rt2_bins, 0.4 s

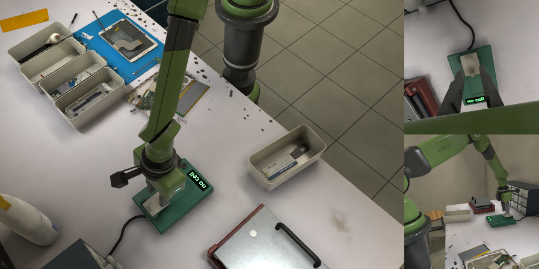R 487 225 816, 17 0 -99, 0 -100 0, 32. Camera 590 506 1533, -33 -40 -85, -75 66 -2

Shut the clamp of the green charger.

0 111 128 177 128 145 128 49
